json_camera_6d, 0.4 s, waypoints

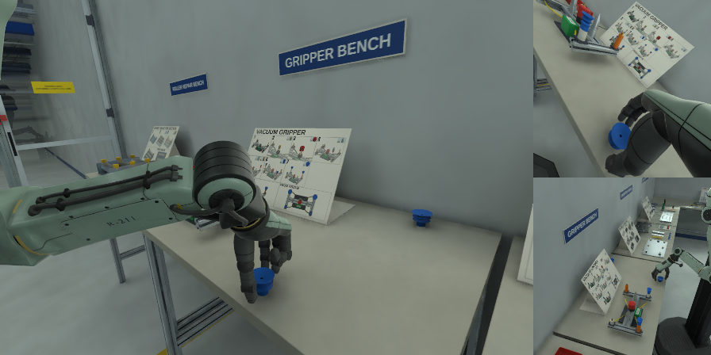R -9 188 492, 6 96 26, 38 -26 89, 69, tips 19 12 149, 31 100 150, 8 100 150, -13 49 80. Base. Camera 1193, -7 -96 -26
{"arm": {"position": [-0.009, 0.188, 0.492], "rotation": [-0.924, -0.045, 0.380, 0.378, -0.262, 0.888], "gripper": 0.069, "thumb": [0.019, 0.012, 0.149], "index": [0.031, 0.100, 0.150], "middle": [0.008, 0.100, 0.150], "ring": [-0.013, 0.049, 0.080]}, "base": [0.000, 0.000, 0.000]}

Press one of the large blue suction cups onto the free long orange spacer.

{"arm": {"position": [-0.009, 0.191, 0.493], "rotation": [-0.924, -0.042, 0.381, 0.378, -0.263, 0.888], "gripper": 0.061, "thumb": [0.019, 0.018, 0.149], "index": [0.031, 0.095, 0.150], "middle": [0.008, 0.095, 0.150], "ring": [-0.013, 0.049, 0.080]}, "base": [0.000, 0.000, 0.000]}
